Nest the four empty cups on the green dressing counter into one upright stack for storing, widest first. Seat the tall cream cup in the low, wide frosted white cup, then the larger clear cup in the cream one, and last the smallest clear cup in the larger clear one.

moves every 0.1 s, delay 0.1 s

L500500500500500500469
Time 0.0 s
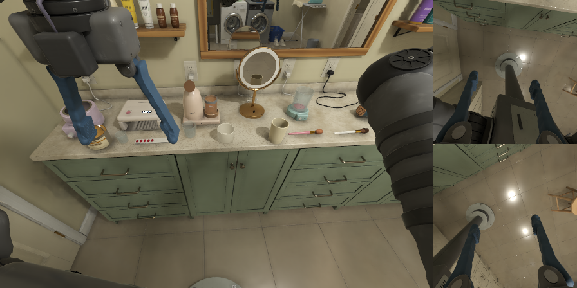C545 R645568290500600500599500484124e571532314 L466551303500600500600500502124e393524317

L504502504501501500500
L511505510e504496501
L522510520503503499500e512496506
L534516530505505499500
L543520538507506498500
L549523544508507498500
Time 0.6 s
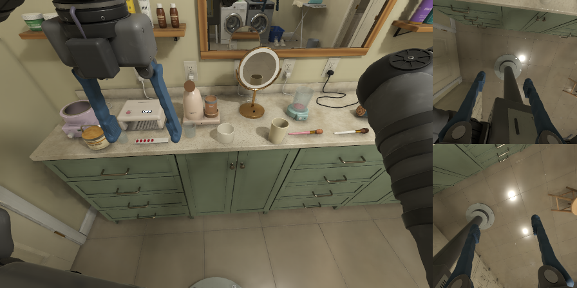C545 R645568290500600500599500484124e571532314 L473554309500600503600500498093e398523320

L552525547508508497500
L554525548509508497500
L555526548509508497500
L555526548509508497500e540513519
L555525549509508497500e540515518
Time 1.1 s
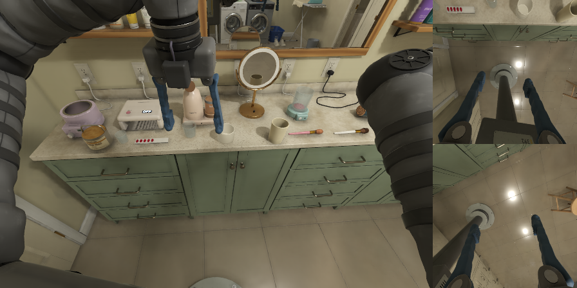C545 R645568290500600500599500484124e571532314 L491563326503599512599498489093e410525326

L554525549509508497500e540516516
L555525549510508497500e540515514
L555525549510508497500e540516512
L555525549510508497500e540517511
L554526549509508497500
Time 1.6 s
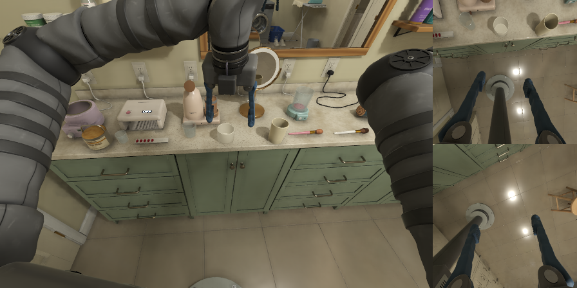C545 R645568290500600500599500484124e571532314 L512573345508597522598497478093e426530332

L554525548509508497500
L554526548509508497500
L555525549510508497500
L555525549510508497500
L555525549510508497500e544515499
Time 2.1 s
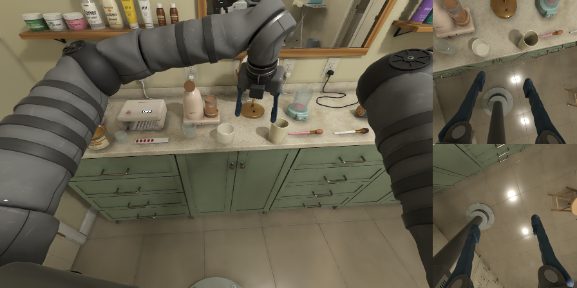C545 R645568290500600500599500484124e571532314 L535584365514594532594498467093e446538336

L554526548509508497500
L554528548509508497500
L552531546509508497500e547519493
L549535543509507497500e546522491
L543539538
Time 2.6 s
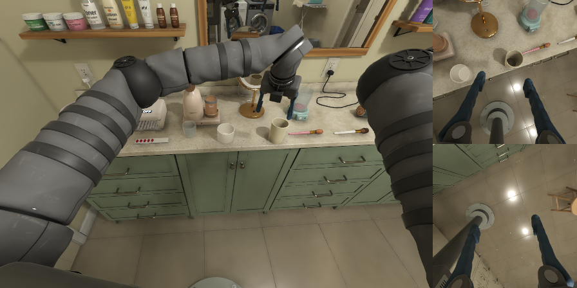C545 R645568290500600500599500484124e571532314 L554593382519590539591499458093e462543334

L534541530505503498500
L523541521
L513535512
L506527506
L503517503
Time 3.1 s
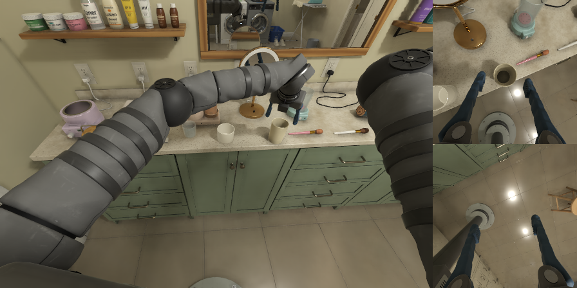C545 R645568290500600500599500484124e571532314 L567610394522587544589500454093e477553330

L501511501
hold
L500503500
hold
hold
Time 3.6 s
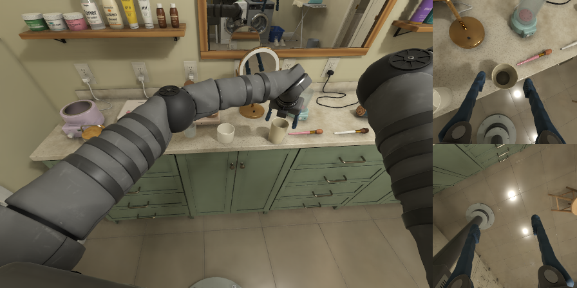C545 R645568290500600500599500484124e571532314 L568613394523587544589500454093e477555330

hold
L502508503
L503516507
L506524511500501500500
L507527513
L507523512
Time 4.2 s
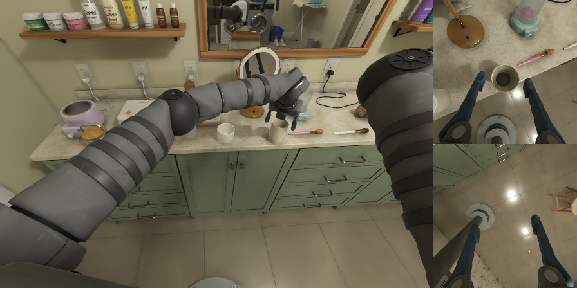C545 R645568290500600500599500484124e571532314 L568617396523587544589500454093e479557329

L505518509500500500463
L503510506
L501506503
hold
hold
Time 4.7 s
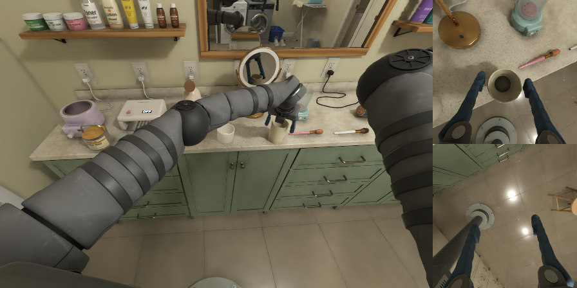C545 R645568290500600500599500484124e571532314 L570624399523587544588500453079e485562326

hold
hold
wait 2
L500492500
L499482500
L494467500
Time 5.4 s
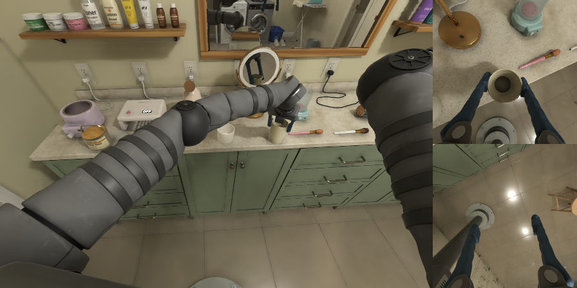C545 R645568290500600500599500484124e571532314 L570623399523587544588500453066e485561326

L487456500
L472453501e461475518
L458456501500500500500
L445466501
L437474501
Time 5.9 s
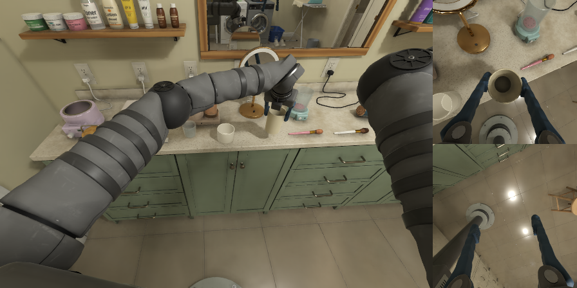C545 R645568290500600500599500484124e571532314 L559606400523586545588500453066e469551333

L433484501
L431490502
L430496502499500500500e429500505
L430499502e431503501
L434501501
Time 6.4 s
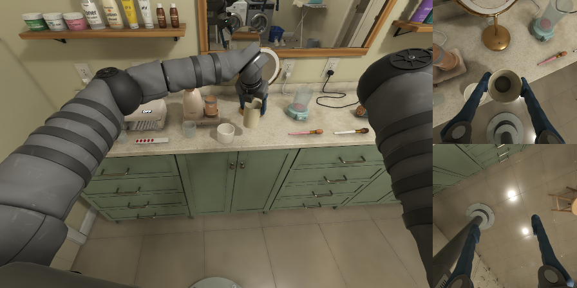C545 R645568290500600500599500484124e571532314 L533602400524586545588500453066e441549337

L440502501
L450504501
L460506501
L474508501
L485509501
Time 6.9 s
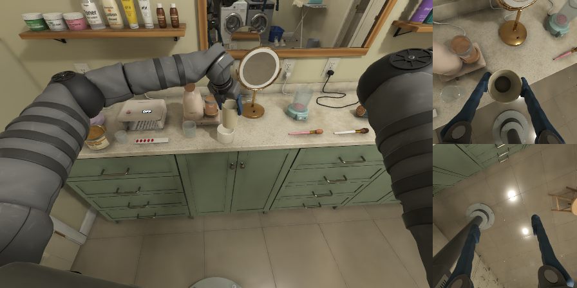C545 R645568290500600500599500484124e571532314 L513603401524586544588500453066e423550335

L494507500
L498505500
hold
L500501500
hold
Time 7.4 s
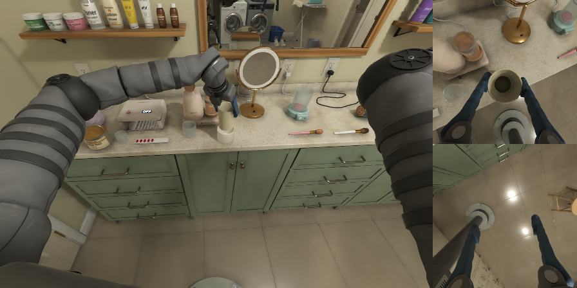C545 R645568290500600500599500484124e571532314 L512605401523587544588500453066e422551335

hold
L500508499
L500517498
L500528498
L500535499
L500537499
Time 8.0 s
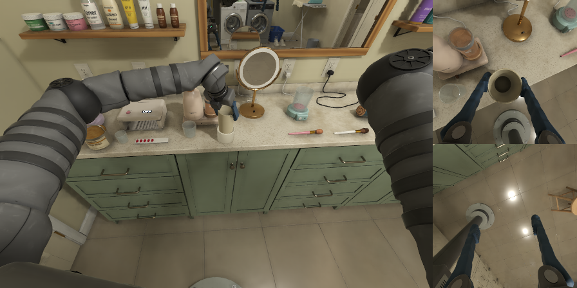C545 R645568290500600500599500484124e571532314 L512612400523587544588500453066e422555335

L500534500
L500527499
L500518500
L500511500e501502500
L500507500500500500523e501497501
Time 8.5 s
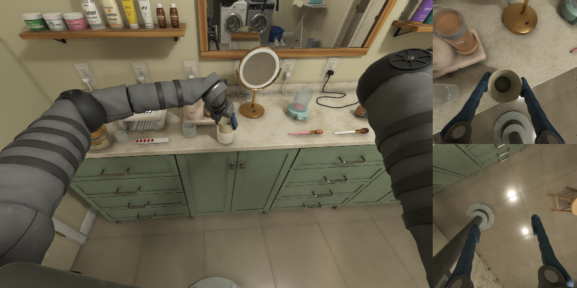C545 R645568290500600500599500484124e571532314 L512622400523587544588500453066e422560334

hold
hold
hold
hold
hold
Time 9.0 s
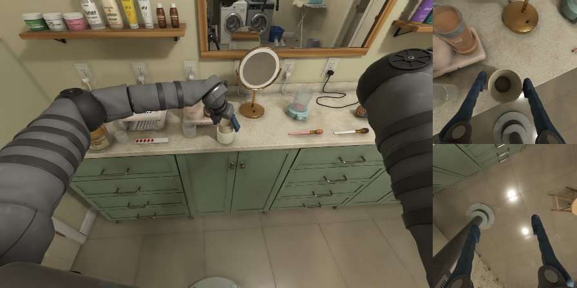C545 R645568290500600500599500484124e571532314 L512623400523587544588500453089e422559335

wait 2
L500491500
L500481500
L498465500500499500500
L492456500499498501500
L475457503496493501500
L456468505493488502460
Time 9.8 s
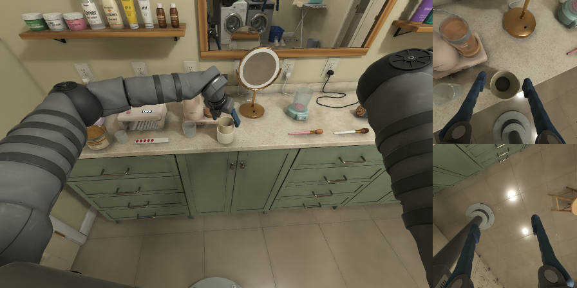C545 R645568290500600500599500484124e571532314 L511613400523587544589500455089e421551334

L440483507490484503460
L432496507489483503460
L431507507489482503500
L431515507489482504500
L437521507490482504460
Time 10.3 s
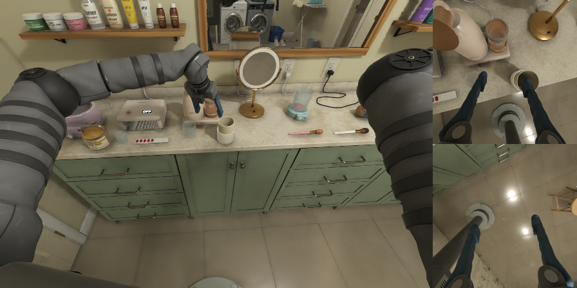C545 R645568290500600500599500484124e571532314 L490608403513592537596498472075e412547332

L445525506491484503460e486509495
L459528504493488502460e490513497
L473528503496493502460e493515498
L486524501498497501460
L493518501
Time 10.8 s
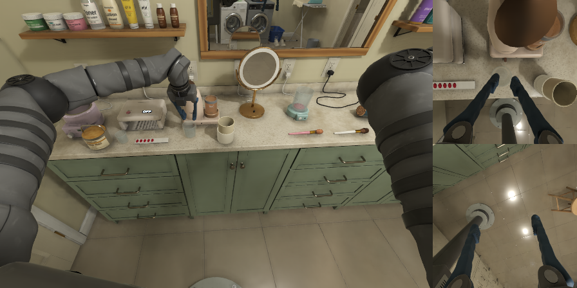C545 R645568290500600500599500484124e571532314 L470617405503596528600499491014e407550330

L497512500
L499507500
L500504500
hold
hold
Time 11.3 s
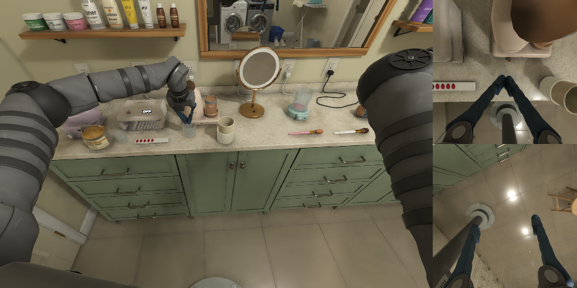C545 R645568290500600500599500484124e571532314 L468622405502596528600500492000e406552330

hold
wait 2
L501506501
L502513502
L502517503
L502517503
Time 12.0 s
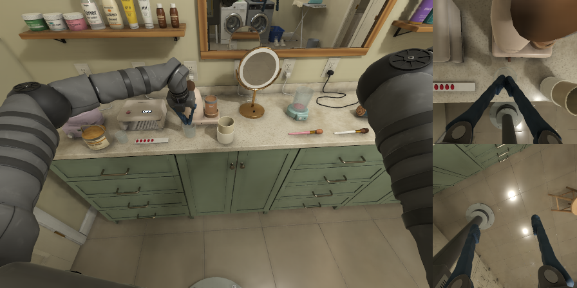C545 R645568290500600500599500484124e571532314 L469624405502596528600500492000e407554330

L502514503
L501512503500500500529
L501509502
hold
hold
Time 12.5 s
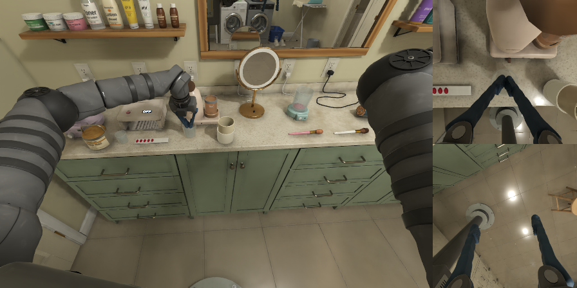C545 R645568290500600500599500484124e571532314 L469630406502596527600500492006e409557330

hold
hold
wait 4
L500492500
L500481500
L502463500
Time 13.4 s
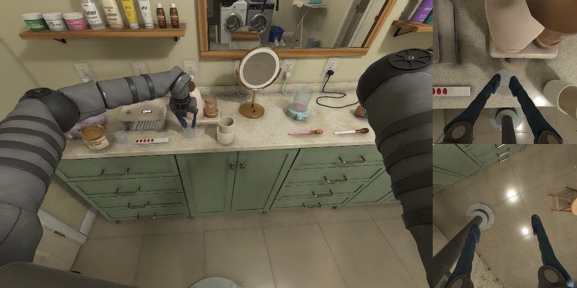C545 R645568290500600500599500484124e571532314 L469629406502596527600500492022e408556330

L506449499
L514439498
L523437495
L536443493
L547452491
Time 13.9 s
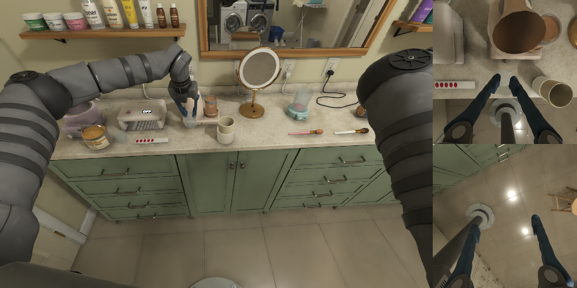C545 R646568290500600500599500484124e571532314 L473611406503596528600500492022e410546331

L559466489
L565478488
L566489488e551494509
L563496489e549499508
L554501490501500500500e543503506
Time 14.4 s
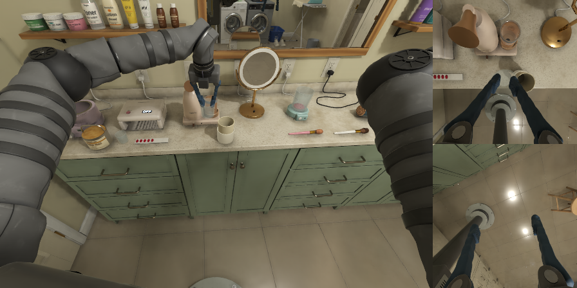C545 R645568290500600500599500484124e571532314 L497597402502596527600500492022e430538335

L544505492
L530507494
L518508497
L508508499
hold
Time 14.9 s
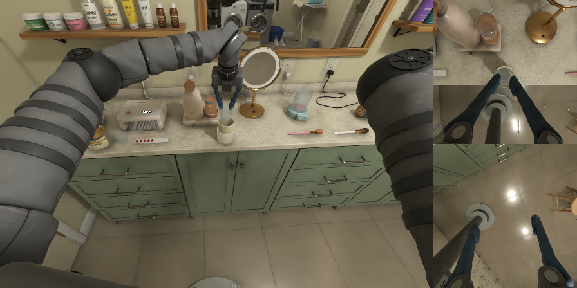C545 R645568290500600500599500484124e571532314 L511599399502596528600500492022e439539336

L500504500
hold
hold
L500500500
hold
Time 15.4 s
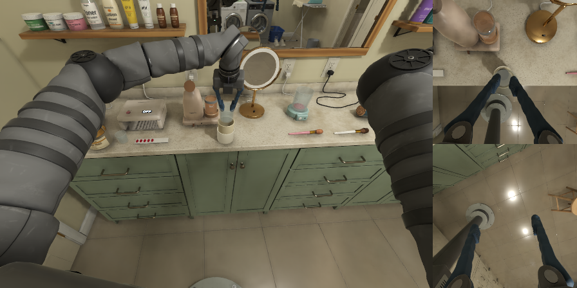C545 R645568290500600500599500484124e571532314 L511601399502596528600500492022e439540336

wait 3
L500507500
L500515500
L499526500
L499532500
L500534499499500500500
L500531499
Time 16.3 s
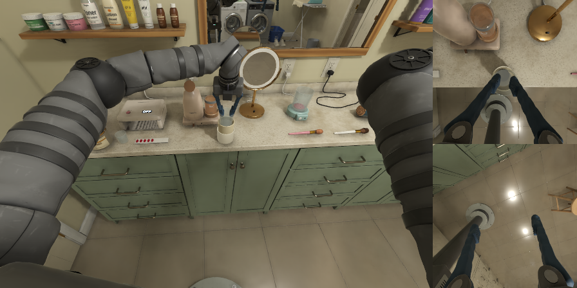C545 R645568290500600500599500484124e571532314 L511610399502596528600500492022e439545337

L500524500
L500517500
hold
hold
hold
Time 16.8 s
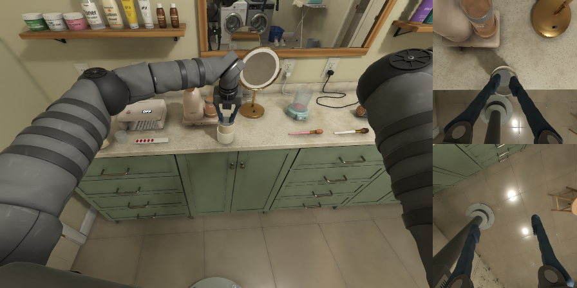C545 R645568290500600500599500484124e571532314 L511616399502596527600500492022e439549337

hold
L500500500
L500501500
L500503500
L500505500
L500507500
L500507500500501500500
L500507500
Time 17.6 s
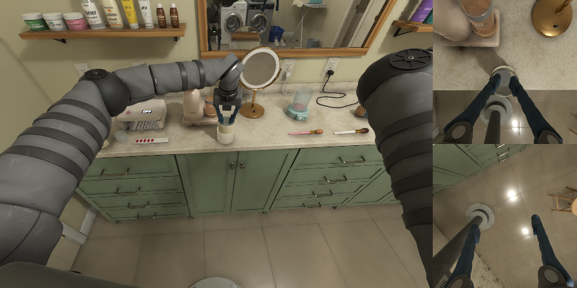C545 R645568290500600500599500484124e571532314 L511618399502596527600500492022e439550337

L500507501
L500508500
L500508500
L500509500
L500500500
